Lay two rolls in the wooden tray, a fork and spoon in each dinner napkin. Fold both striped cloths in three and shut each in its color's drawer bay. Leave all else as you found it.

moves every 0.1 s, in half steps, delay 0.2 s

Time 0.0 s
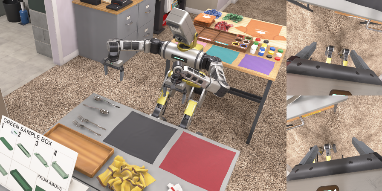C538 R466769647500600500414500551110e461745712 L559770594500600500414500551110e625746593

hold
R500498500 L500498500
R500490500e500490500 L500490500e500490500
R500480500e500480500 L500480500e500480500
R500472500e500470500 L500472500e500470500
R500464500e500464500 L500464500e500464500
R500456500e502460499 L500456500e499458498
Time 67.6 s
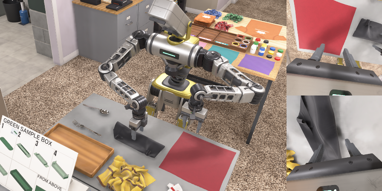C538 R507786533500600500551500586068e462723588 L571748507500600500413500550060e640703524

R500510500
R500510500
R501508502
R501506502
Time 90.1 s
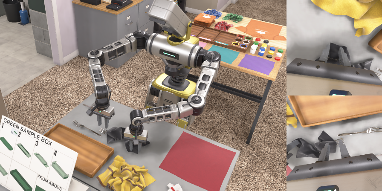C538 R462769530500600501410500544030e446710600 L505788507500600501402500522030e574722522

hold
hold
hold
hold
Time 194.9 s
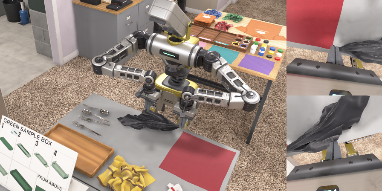C538 R519770571499600499416500554002e451713595 L565770537497600499414498551002e637713523

R465452479492498506500 L476452483492500506500
R465452479491498507500 L475452484491500505500e479478486
R464452477489498506500 L474452483489500506500e474476487
R464452477489498506500 L472450481489500506500
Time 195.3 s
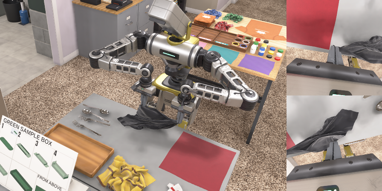C538 R512759566495600493415500553002e447706598 L560760535494600493414498551002e632709520

R464454477491498507500 L471450480489500506500
R466454476491500507500 L470452478489500506500
R466454473488500507500 L470452475489498506500
R466454473488498507500 L471452477489498506500
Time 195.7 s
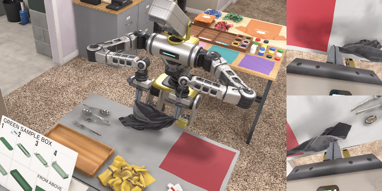C538 R504748561491598485414500552002e444699601 L554749530490598485414499552002e627705518

R466454473491500507500 L473454478491500507500
R467452475492500506500 L473454475491500507500
R468452472491500505500 L473454473489500506500
R466454470489500506500 L470456472489500506500
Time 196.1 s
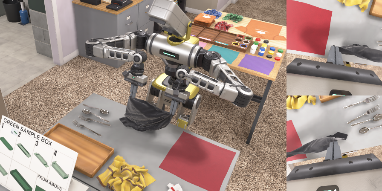C538 R497738556486596477414499552002e443693605 L547738525485596478414498551002e622701516

R466456470489500506500 L469456471491500505500
R468456469492500506500 L471454470491500505500
R467456468491500507500 L471456470489500506500
R467458468489500506500 L471458467489500506500
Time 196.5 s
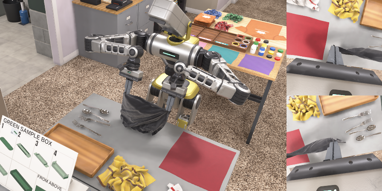C538 R489728549482594470414500551002e442689607 L541728519481594471414499551002e617697514

R467458468489500506500 L469458464491500507500e486476498
R467458468489500506500 L469458464491500507500
R468460466489500506500 L469458464489500506500
R470462468492500506500 L471460464491500505500
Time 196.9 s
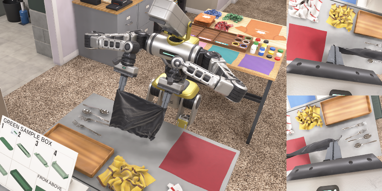C538 R482718542478590464414500551002e442685608 L534719511477590464414498551002e613692514

R476470473494500505500 L476468470492500503500
R484478482494500502500 L484478480494500505500
R491488492 L491488489
R498496497498500501500
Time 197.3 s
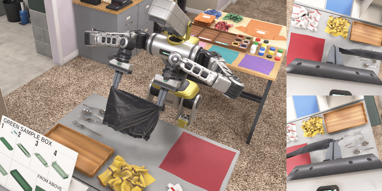C538 R476711536475587459414499551002e442683608 L529711504474587459414499551002e609689514

hold
hold
hold
hold
